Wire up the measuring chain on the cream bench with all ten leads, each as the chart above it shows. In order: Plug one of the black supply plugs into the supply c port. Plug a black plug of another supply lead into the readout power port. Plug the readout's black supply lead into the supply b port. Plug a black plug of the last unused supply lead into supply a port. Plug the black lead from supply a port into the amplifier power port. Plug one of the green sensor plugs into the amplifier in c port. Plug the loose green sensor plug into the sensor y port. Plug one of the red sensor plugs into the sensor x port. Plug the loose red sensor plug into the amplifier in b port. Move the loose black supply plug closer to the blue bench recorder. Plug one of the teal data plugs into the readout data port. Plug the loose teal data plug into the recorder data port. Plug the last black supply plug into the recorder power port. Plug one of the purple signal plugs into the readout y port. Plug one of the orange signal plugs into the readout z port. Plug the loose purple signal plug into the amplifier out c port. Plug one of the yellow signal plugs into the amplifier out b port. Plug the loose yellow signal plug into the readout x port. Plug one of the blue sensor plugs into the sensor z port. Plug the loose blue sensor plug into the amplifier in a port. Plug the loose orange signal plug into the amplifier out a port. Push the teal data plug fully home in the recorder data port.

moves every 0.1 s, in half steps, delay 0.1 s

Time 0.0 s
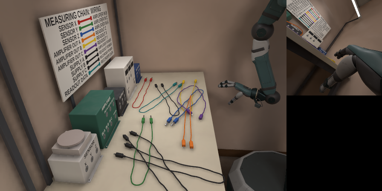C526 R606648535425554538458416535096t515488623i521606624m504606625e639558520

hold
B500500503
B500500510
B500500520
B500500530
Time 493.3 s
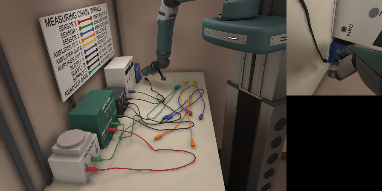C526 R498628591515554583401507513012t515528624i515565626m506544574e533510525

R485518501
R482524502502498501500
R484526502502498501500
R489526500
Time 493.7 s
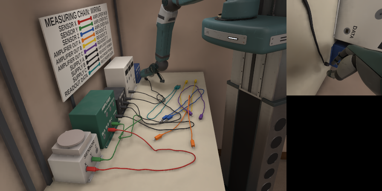C526 R494633592513554583401507511012t515528624i515565626m506544574e532516523

R494524498
R499522497
R498516499
R498508499
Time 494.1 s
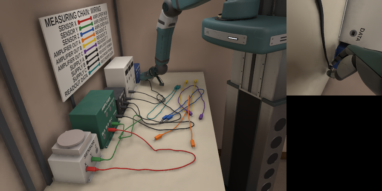C526 R494638592513554583401506511012t515528624i515565626m506544574e533521523

hold
Rt500505500i500495500
R500500500
Rt500505500i500494500
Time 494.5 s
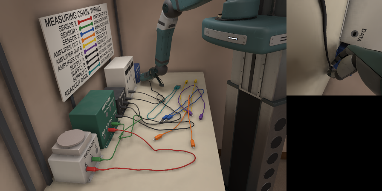C526 R494638592513554583401506511007t515531624i515562626m506544574e533522522

Rt500504500i500494500
Rt500504500i501494500
Rt500504500i501494500
Rt500504500i501494499
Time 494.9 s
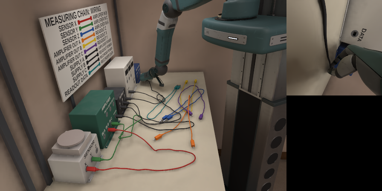C526 R494638592513554583401506511000t515536624i516556626m506544574e533522522

Rt500504500i501493499
Rt500505500i501494498
Rt500505500
Rt500506500i501494499
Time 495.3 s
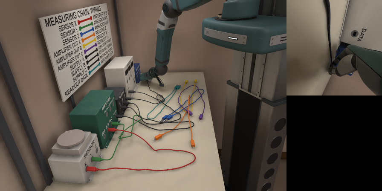C526 R494638592513554583401506511000t515538625i516554626m506544574e533522522

Rt501512496i502487496m500500499
Rt502519492i504478491m500500497
Rt502521492i504478491
Rt502521492m500500497
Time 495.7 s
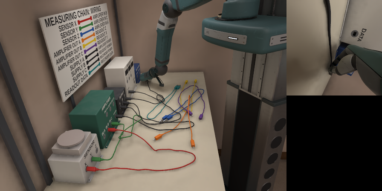C526 R494638592513554583401506511000t515539625i516552626m506544572e533522522

R504500500499502502500m500500497
R513498501495508509500m500500497
R522496504486516514500m500500497
R530496505475520514500t502522491i504479491m500500497
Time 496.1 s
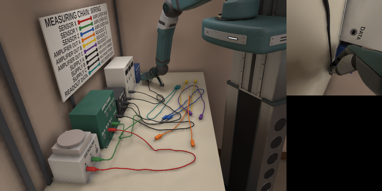C526 R496638592514559580401501517000t515539625i516552626m506544568e534520524

R537494503469522509500i504478490m500500497
R542494501467524509500t502523491m500500497
R546496498466526511500t503525489i505475488m500500497
R548498497470528510500t503526489m500501498
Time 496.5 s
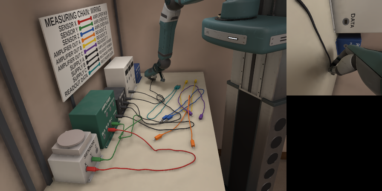C526 R505638591522577560406500534000t515540625i517551626m506544564e537512527

R550496493474528512500m500501498
R547498488476528512500t503520492i504480491
R546498485477528510500t503522491i504478490
R547498484479528511500t503520492i504480491
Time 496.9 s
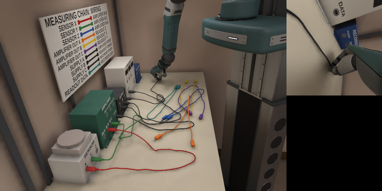C526 R516637588524589539415500553000t514540625i517551626m506545562e542506530

R544500480482526513500
R540500479485524511500t503524490i504476489
R536500479488522510500t504527487i506473486
R528500483490518509500t504530485i506469483
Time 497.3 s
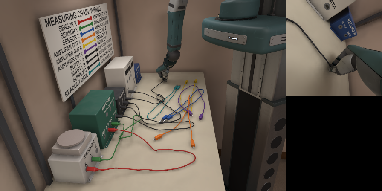C526 R524637583522594524427500568000t514541624i517550625m506545562e545502532

R520500486493514506500t505532483i507468481
R512500492t504525489i505475487
Rt503518493i504481492m500501499
hold
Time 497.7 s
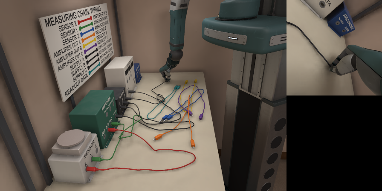C526 R527637581521596520431499573000t514541624i517551625m506545562e547501532

hold
Rt503519492m500500501
Rt503516494i503484493m500499502
Rt502503498i501498498m500498506
Rt501489500i499513500m500500507
Rt501485500i498516500m500499509
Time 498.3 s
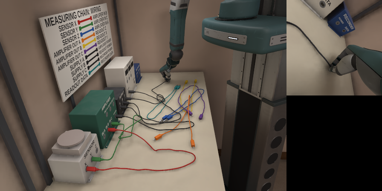C526 R527637581521596520431500573000t514541624i517552625m506544566e547501532

Rt502485500i498517500
Rt500492500i498512500m500499504
Rt500498500i499504500m500500502
Rt500499500
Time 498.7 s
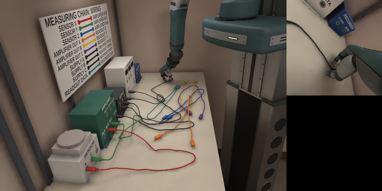C526 R527637581521596520431500573016t515526624i515569625m506543573e547501532

R500492500t500498500i501500500
R500478500
R499466497501496496500t500494500i500504500
R498458493501490492500t500495500
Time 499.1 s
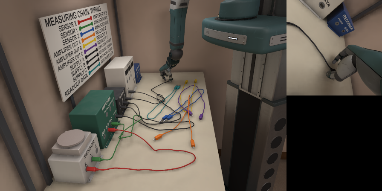C526 R527634581521596521431500572019t515524624i516571625m506544574e547496532

R496460488503480486500
R496466481504468478500
R496470477506460472500
R495474473508456469500
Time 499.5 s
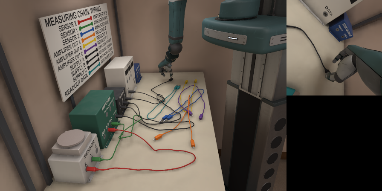C526 R526626578529592528419508558025t515519624i515574625m506544574e545488530

R496476471506452468500
R496476471506452468500
R495478473507452471500
R497478473509454471500
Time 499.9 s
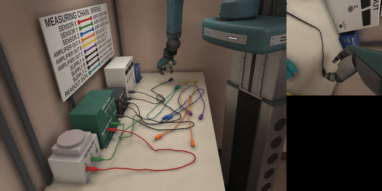C526 R526620572536581545407526527025t515519624i515574625m506544574e542481527

R498480476507460475500
R499486480505468481500
R500490489502480488500
hold
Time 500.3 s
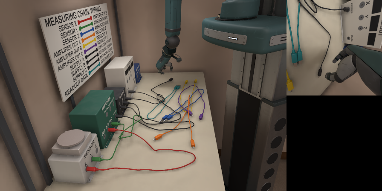C526 R525616568535572559409541503025t515519624i515574625m506544574e540477524

hold
hold
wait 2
Rt500496501i501506501m500500505
Rt500486502i502513502m499506525
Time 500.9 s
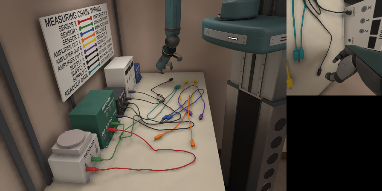C526 R525616568535572560409542502025t515519624i515574625m506544575e540477524

Rt500476500i506524500m498530544
Rt500475498i505524498m501553542
Rt500482497i502512498m504554523
Ri503507498m500532505
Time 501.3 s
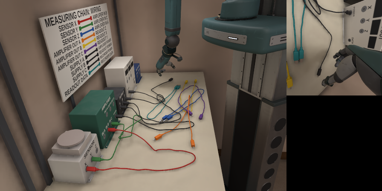C526 R525616568535572560409542502084t515493624i521602625m506583624e540477524

Rm500515499
Rm499506500
hold
hold
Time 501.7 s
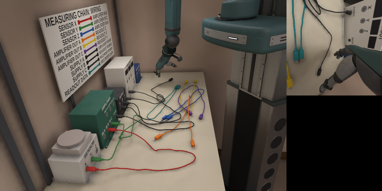C526 R525616568535572560409542502096t515488623i524606624m507606625e540477524

hold
R504504491502508507500t500514502i500486502m500491500
R506510479504518517500t500517502i500484502m500488500
R510516468507526526500t500514501i500487501m500489500
R512520462509530533500t500510500i500491500m500488500
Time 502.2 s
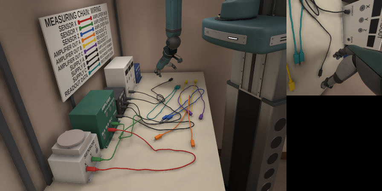C526 R526617565534574558407534511078t515502625i524592626m507596625e540480525

R512526457509532538500t500509500i500491500m500488500
R513532456508532540500t500511500i500491500m500488500
R514536456506530541500t500510500i500490500m500488500
R515536461507528539500t500509500i500489500m500488500
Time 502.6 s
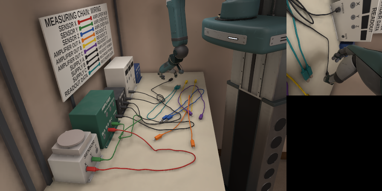C526 R529624555525580555407505535053t515513625i524581626m507582626e539492527

R513532466504522534500t500509500i500488500m500488500
R508526473503516525500t500509500i500493500m500494500
R504514484503508514500t500505499i500495499m500495499
Rt500503499i500496499
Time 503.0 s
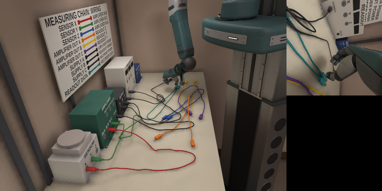C526 R530629549516583554414485548031t515523625i524569626m507570626e539502528

Rt501509497i500494498m500494498
R500500500t500504500i500498500m500499500
Rt501509498i499496499m500496499
Rt500496501i500503501m500502501
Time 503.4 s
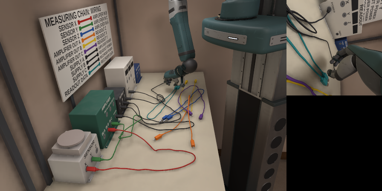C526 R531630548515583555415483549019t515531623i524564625m507565624e539504528

R501506498
R501518496
R501524498
R501524498
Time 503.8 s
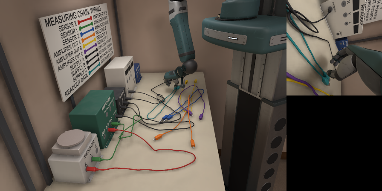C526 R531633548515582555415483549024t515527624i523566625m507567625e539507528

R501522498
R500518500
R500510500t500497500i500503500m500503500
R503504497
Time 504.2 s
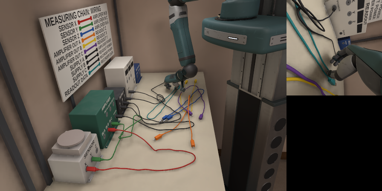C526 R531637548515582555415483549025t515527624i524567625m507567625e539511528

R507502498500502500500t500493501i500505500m500504500
R511500500t501492501
R513500499500504500500t501490501i500504500m500504500
R513500499t502491500
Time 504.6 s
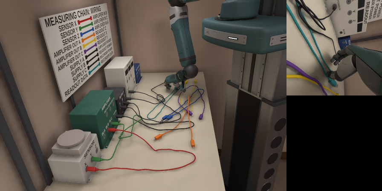C526 R533637548515582555415483550033t514523624i524572626m507571625e540511529

R513502501498504499500t502490500i500503500m500503500
R515502501m500502500
R511502500500504500500
R504502500
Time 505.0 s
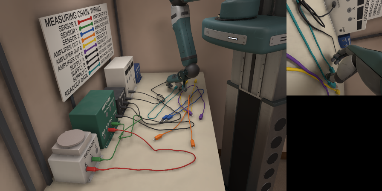C526 R535637548517583554416483552043t514517624i524575626m507575625e542511530

Rt503496501
hold
Rt503497501
R500504504t501509501i500495500m500495500
R501506513500502500500t501510500
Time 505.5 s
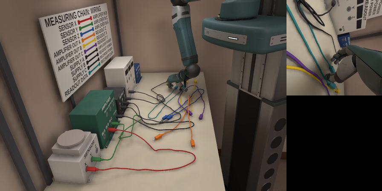C526 R536636548517583554417483553043t515517624i524575626m507575625e542511530

R498508521t501505500i500494500m500495500
R498508523501504503500t502505500i500495500m500495500
R499506519t503509498i500495499m500496499
Rt504520494i499491497m499492497
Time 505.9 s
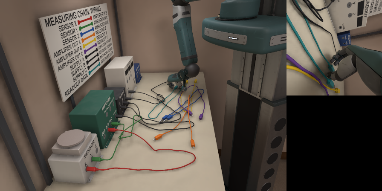C526 R537637552518583553418483555027t512526624i524568626m507568625e544511531

Rt506529490i498486496m499487495
Rt505529487i498485495m499486494
Rt504523489i498486495m500488495
Rt504524489i498483494m500486495
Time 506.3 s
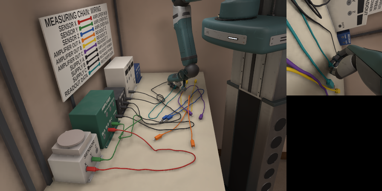C526 R536637553518582554418482555007t515541621i523563624m506562623e544511531

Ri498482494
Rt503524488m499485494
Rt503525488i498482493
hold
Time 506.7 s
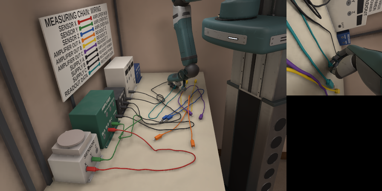C526 R536637553518582554418482555006t515540621i524562625m506561624e544511531

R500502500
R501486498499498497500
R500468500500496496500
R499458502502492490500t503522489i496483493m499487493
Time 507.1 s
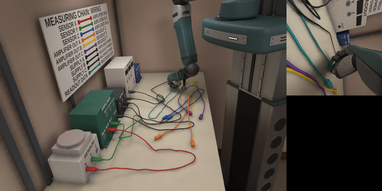C526 R536634553518582554417483554006t515541621i525562625m506561624e543507531

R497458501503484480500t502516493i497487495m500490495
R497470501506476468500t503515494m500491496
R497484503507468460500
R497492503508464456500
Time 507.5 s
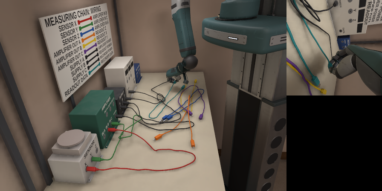C526 R536627553526575561407501538006t514540621i524562625m506561624e542498530

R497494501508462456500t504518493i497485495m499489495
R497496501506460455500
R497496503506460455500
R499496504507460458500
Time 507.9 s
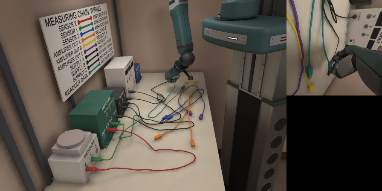C526 R535626554529561574406532510006t513539622i523561625m506561624e540494529

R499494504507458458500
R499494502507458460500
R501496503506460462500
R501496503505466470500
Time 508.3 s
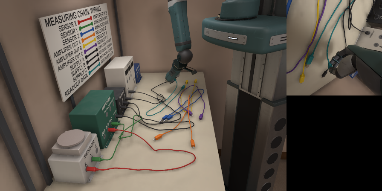C526 R535624555520549585421559485006t513539622i523561625m506560624e539491528

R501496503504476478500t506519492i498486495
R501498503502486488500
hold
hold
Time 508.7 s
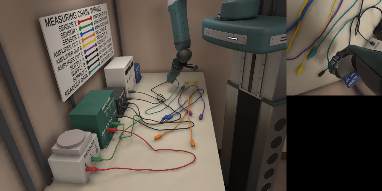C526 R535623556515545588430568477006t514539622i524561625m506560624e539490528

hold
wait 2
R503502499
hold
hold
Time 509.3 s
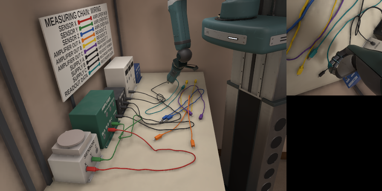C526 R535624556515545588430568477006t514539622i524561625m506560624e540491528

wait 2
B503500500
B514500500
B528500500
B536500500
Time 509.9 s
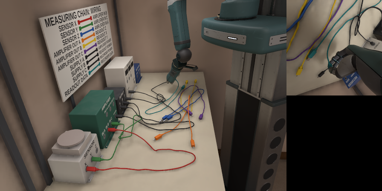C526 R532624555515545588430567477006t514539622i524561625m506560624e534491526

B532500500
B519500500
hold
hold
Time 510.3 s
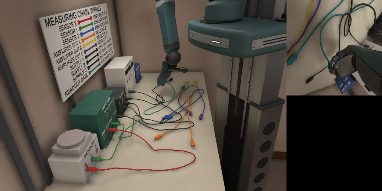C526 R520624550515545588430568477006t514539622i524561625m506560624e525491522

hold
hold
R490494505503490493500
R481486512505478487500
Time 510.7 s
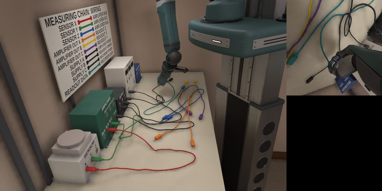C526 R521624550515545588431568477006t514539622i524561625m506560624e525490522

R468478516508468479500
R459474519509462476500
R455476523511458472500t506521491i497484494
R454480525511454472500t507524489i497482493m500487495
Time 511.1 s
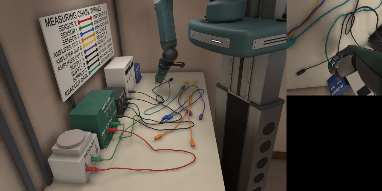C526 R512619554498538592450580466006t514539622i524561625m506560624e523485519

R451490526513454471500t507527486i497481491m499486493
R451500526513454473500t507529485i497480491m499485493
R451512526513456473500
R452520525512456475500i496476490
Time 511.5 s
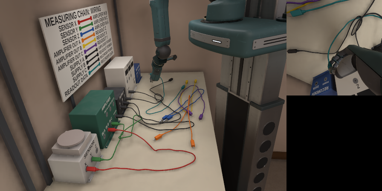C526 R501617560473532591482591462000t514542621i524562625m505551620e520485518

R454526521510464478500m500494498
R457530518506472485500
R463536512504482491500t507524489i498476491m500496499
R467538507501488496500t507527486i498475489m499496497
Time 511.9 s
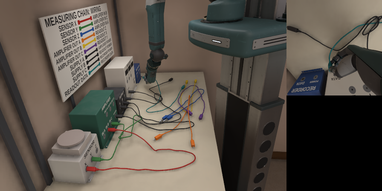C526 R491623565456532584505594467000t515541622i522563626m506548620e517493517

R473534505t506527487i497475490m499495497
R480526503500496500500t506524489i494477491m500496498
R489514500t507518493i493480493m501498500
R496504499t507511496i494483494m501501501
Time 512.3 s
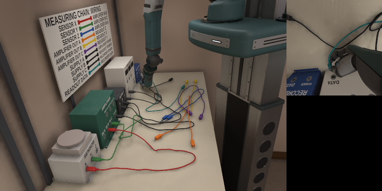C526 R486630566453532582507594467000t513543622i527561626m505549621e515499517

Rt506508498i497485495m500503502
Rt506507498i497487496m500503502
R500498500498500499500t505506498i498489496m500504502
R494496500491498495500t503503499i498493498m500504502
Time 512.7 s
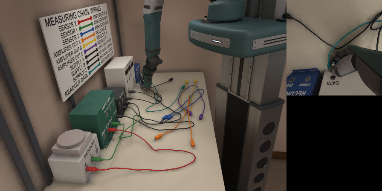C526 R485630566452532582507594467002t515539624i524561626m506552623e515499517

R487492499485498488500t502503499m500504501
R485490499480496486500t502506499m500502501
R485490501482496487500t502508498i499492498
R487496501488498491500t503512496i499491497m500498499
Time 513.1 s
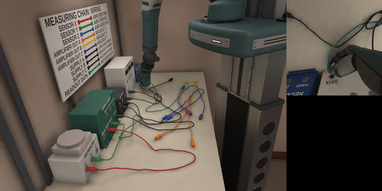C526 R483629565454545577516589457006t515537624i524560626m506556624e514495516

R489498502t502508497i499492497m500499499
R490500503500498500500t502506498
R490500503500498500500
R490500503t503508497
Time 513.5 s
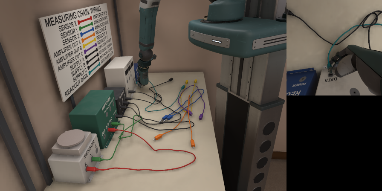C526 R480629566454549575519587455004t515538624i525560626m506554623e513495515

R491500501t503510497i498492497m500499500
Rt503511496i498491497
R497500501t503511497i498490497m500498500
R497500501t504513496i497488497m500497499
